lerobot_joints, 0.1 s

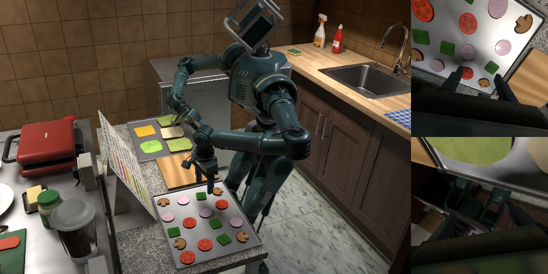R joints 68 47 -94 113 -65 76 36, 249 -103 50, -63 34 -69, 18 -81 -56, 110. L joints 86 82 -93 118 -94 84 -126, 365 370 105, 0 0 -100, 30 -96 0, 70. Torso joints 455. Base. Camera 601 1332 915, -21 -83 -52, -97 24 0
{"right_j1.pos": 68.0, "right_j2.pos": 46.5, "right_j3.pos": -93.8, "right_j4.pos": 113.0, "right_j5.pos": -64.7, "right_j6.pos": 76.3, "right_j7.pos": 35.5, "right_grip.pos": 100, "left_j1.pos": 86.2, "left_j2.pos": 81.6, "left_j3.pos": -93.0, "left_j4.pos": 118.1, "left_j5.pos": -93.5, "left_j6.pos": 84.4, "left_j7.pos": -126.1, "left_grip.pos": 64, "t1.pos": 455.2, "forward.pos": 0.0, "left.pos": 0.0, "turn_left.pos": 0.0}

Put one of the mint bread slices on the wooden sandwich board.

{"right_j1.pos": 73.9, "right_j2.pos": 41.8, "right_j3.pos": -96.2, "right_j4.pos": 113.3, "right_j5.pos": -74.1, "right_j6.pos": 77.2, "right_j7.pos": 48.6, "right_grip.pos": 100, "left_j1.pos": 86.2, "left_j2.pos": 81.6, "left_j3.pos": -93.0, "left_j4.pos": 118.1, "left_j5.pos": -93.5, "left_j6.pos": 84.4, "left_j7.pos": -126.2, "left_grip.pos": 64, "t1.pos": 455.2, "forward.pos": -0.1, "left.pos": 0.2, "turn_left.pos": 0.0}
